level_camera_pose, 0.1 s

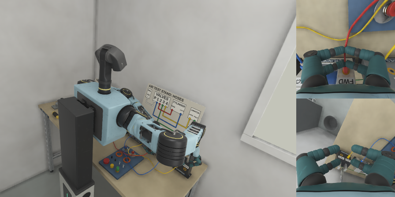R 302 634 677, 1 100 0, -98 1 22, 22, tips 19 -19 109, 19 19 109, -19 19 109, -19 -19 109. L 137 812 939, 4 100 4, -74 1 68, 0, tips 19 5 109, 19 -8 109, -19 -6 109, -19 6 109. Base. Camera 856, 6 39 92, 99 -15 0
R576659419501600500402501522022t500500500i500500500m500500500r500500500 L534703485504600504426501568000t500500500i500500500m500500500r500500500 B500500500

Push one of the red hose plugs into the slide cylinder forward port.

R576659420500600500402500522022i500501500 L535703486504600504426500568000t500495496i500509493m500508494r500491494
